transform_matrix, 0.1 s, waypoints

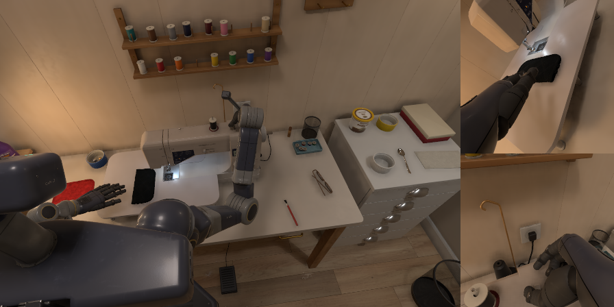R 558 -420 1065, 35 46 -82, 78 -62 -2, 17, tips 15 25 124, 15 69 126, 7 44 74, -10 40 66, -21 39 60. L 363 123 842, 15 -7 -99, -70 70 -15, 29, tips 56 -104 74, 27 -144 97, 4 -153 101, -18 -145 98, -40 -123 85. Base. Camera -173 -343 1749, 64 -5 -77, -12 -99 -4
right matrix: 0.519 0.781 0.346 0.558 0.633 -0.624 0.458 -0.420 0.574 -0.019 -0.819 1.065; gripper: 0.017; thumb: 0.015 0.025 0.124; index: 0.015 0.069 0.126; middle: 0.007 0.044 0.074; ring: -0.010 0.040 0.066; little: -0.021 0.039 0.060
left matrix: -0.698 -0.701 0.146 0.363 -0.715 0.696 -0.070 0.123 -0.052 -0.154 -0.987 0.842; gripper: 0.029; thumb: 0.056 -0.104 0.074; index: 0.027 -0.144 0.097; middle: 0.004 -0.153 0.101; ring: -0.018 -0.145 0.098; little: -0.040 -0.123 0.085
base: 0.000 0.000 0.000

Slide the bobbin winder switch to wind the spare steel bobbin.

right matrix: 0.521 0.779 0.349 0.558 0.631 -0.627 0.456 -0.418 0.574 -0.017 -0.819 1.060; gripper: 0.018; thumb: 0.015 0.024 0.125; middle: 0.006 0.044 0.074
left matrix: -0.692 -0.707 0.145 0.363 -0.720 0.691 -0.067 0.123 -0.053 -0.151 -0.987 0.842; thumb: 0.056 -0.104 0.075; index: 0.027 -0.143 0.098; little: -0.040 -0.122 0.086
